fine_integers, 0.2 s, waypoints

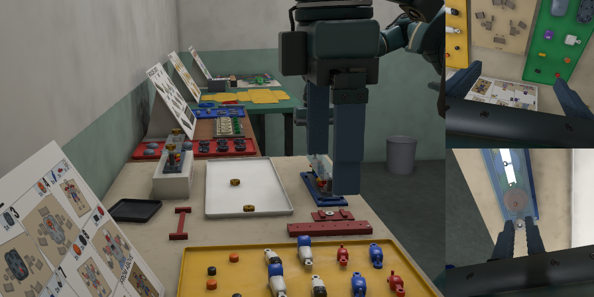R 289 -459 81, 0 0 -100, 100 3 0, 18. L 426 376 305, 0 0 -100, 0 100 0, 110. Base. Camera 514 790 429, 2 -97 -26, -100 -1 -4
28891,-45860,8115,21887,22521,17,1756,42561,37560,30518,-14,31410,5,11000,0,0,0

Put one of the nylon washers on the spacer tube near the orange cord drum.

28893,-45860,7926,21890,22518,16,29,42562,37556,30519,-14,31411,5,11000,0,-24,-1
